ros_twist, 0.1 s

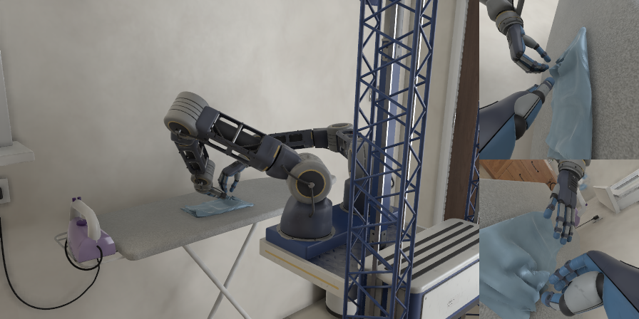R 772 -24 924, 14 14 -98, 14 98 16, 12, tips 13 27 105, 17 52 106, 4 52 105, -11 52 102. L 700 142 907, 28 10 -96, -62 78 -10, 25, tips 47 -87 62, 23 -120 81, 4 -129 85, -15 -121 82. Camera -619 1012 1498, 76 -60 -25, -62 -79 0

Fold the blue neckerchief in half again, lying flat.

right_twist: {linear: {x: 0.042, y: -0.054, z: 0.004}, angular: {x: -0.07, y: -0.04, z: 0.15}}
right_gripper: {position: 0.012}
right_thumb: {thumb_x: 0.000, thumb_y: 0.000, thumb_z: 0.000}
right_index: {index_x: 0.000, index_y: 0.000, index_z: 0.000}
right_middle: {middle_x: 0.000, middle_y: 0.000, middle_z: 0.000}
right_ring: {ring_x: 0.000, ring_y: 0.000, ring_z: 0.000}
left_twist: {linear: {x: 0.000, y: 0.000, z: 0.000}, angular: {x: 0.00, y: 0.00, z: 0.00}}
left_gripper: {position: 0.025}
left_thumb: {thumb_x: 0.000, thumb_y: 0.000, thumb_z: 0.000}
left_index: {index_x: 0.000, index_y: 0.000, index_z: 0.000}
left_middle: {middle_x: 0.000, middle_y: 0.000, middle_z: 0.000}
left_ring: {ring_x: 0.000, ring_y: 0.000, ring_z: 0.000}
